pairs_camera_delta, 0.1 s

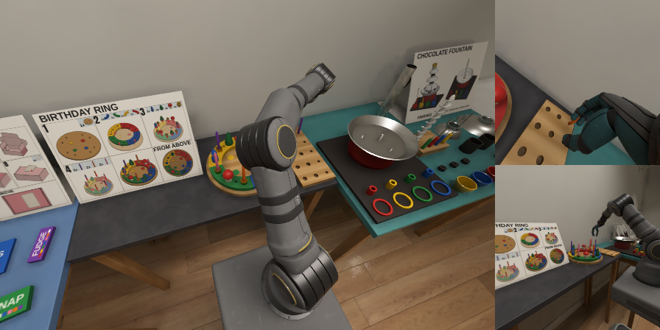R 169 -190 747, 0 64 77, -11 -77 63, 26, tips 13 20 104, 18 58 105, 3 59 105. Base. Camera 616, 0 -63 -78

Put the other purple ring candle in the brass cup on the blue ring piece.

position x=+34 y=-24 z=+41 rotation rx=+0.5 ry=+3.5 rz=+4.3 grip=-1 thumb thumb_x=+0 thumb_y=+0 thumb_z=+0 index index_x=+0 index_y=+0 index_z=+0 middle middle_x=+0 middle_y=+0 middle_z=+0 | base forward=+0 left=+0 turn_left=+0.0
